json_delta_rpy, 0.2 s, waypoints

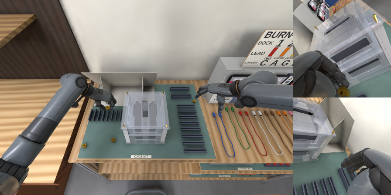R 498 -296 262, 0 0 -100, 77 64 0, 96, tips 17 -13 122, 29 106 123, 6 106 125, -18 107 121. L 528 201 181, -1 1 -100, -21 98 1, 16, tips 17 -29 123, 25 -61 125, 6 -63 125, -13 -56 121. Base. Head -1 52. Camera 125 -1 773, 62 -1 -78, -1 -100 0

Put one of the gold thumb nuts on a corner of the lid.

{"right": {"position": {"x": -0.9, "y": 0.6, "z": -0.2}, "thumb": {"thumb_x": -0.4, "thumb_y": -0.1, "thumb_z": 0.2}, "index": {"index_x": -0.2, "index_y": 0.8, "index_z": -0.1}, "middle": {"middle_x": 0.0, "middle_y": -0.1, "middle_z": 0.0}, "ring": {"ring_x": 0.2, "ring_y": -0.6, "ring_z": 0.0}}, "left": {"position": {"x": 22.8, "y": -32.4, "z": 29.9}, "rotation": {"roll": -0.3, "pitch": -0.1, "yaw": 1.8}, "grip": 0.01, "thumb": {"thumb_x": 1.9, "thumb_y": -11.5, "thumb_z": -2.8}, "index": {"index_x": -1.0, "index_y": 7.6, "index_z": -2.3}, "middle": {"middle_x": 0.0, "middle_y": 3.8, "middle_z": -1.0}, "ring": {"ring_x": -0.5, "ring_y": -0.8, "ring_z": 0.0}}, "head": {"pan": 0.4, "tilt": -0.2}}
